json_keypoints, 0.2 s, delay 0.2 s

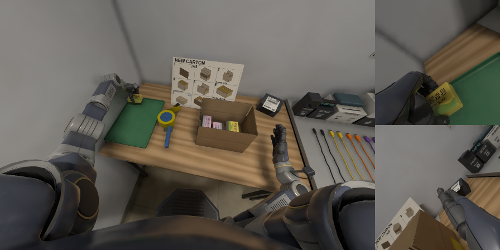R 409 -325 933, 73 68 0, 68 -73 0, 29, tips 55 104 75, 26 143 96, 5 153 102, -18 145 97, -40 123 85. L 707 396 833, -3 4 -100, -100 5 4, 50, tips 15 -14 125, 21 -79 125, 4 -79 125, -12 -79 122, -27 -78 109. Base. Head 3 56. Camera 105 5 1435, 56 3 -83, 6 -100 0
{"right": {"points": [321.2, -407.1, 933.0, 391.9, -307.0, 932.9, 425.6, -343.1, 932.9], "thumb": [54.9, 103.6, 74.8], "index": [26.5, 143.1, 96.4], "middle": [4.8, 152.8, 102.2], "ring": [-17.6, 145.3, 97.1], "little": [-40.0, 122.7, 85.4]}, "left": {"points": [710.6, 391.5, 952.9, 671.6, 398.0, 834.2, 741.6, 394.3, 831.8], "thumb": [15.0, -14.0, 124.6], "index": [20.7, -79.0, 125.4], "middle": [4.2, -79.2, 125.4], "ring": [-12.4, -78.9, 121.8], "little": [-27.2, -77.8, 109.0]}, "base": [0.0, 0.0, 0.000], "head": [0.060, 0.978]}

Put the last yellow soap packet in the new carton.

{"right": {"points": [321.0, -407.3, 933.1, 391.7, -307.3, 933.1, 425.4, -343.2, 933.1], "thumb": [54.7, 104.0, 74.7], "index": [26.5, 143.5, 97.2], "middle": [4.6, 152.9, 102.2], "ring": [-17.5, 144.8, 97.5], "little": [-39.9, 122.6, 85.5]}, "left": {"points": [698.6, 353.3, 1038.7, 667.0, 366.3, 920.6, 719.6, 353.1, 917.5], "thumb": [14.8, -46.6, 116.6], "index": [20.7, -63.3, 122.9], "middle": [4.2, -70.7, 123.4], "ring": [-12.4, -74.4, 120.8], "little": [-27.2, -76.7, 109.0]}, "base": [0.0, 0.1, 0.000]}
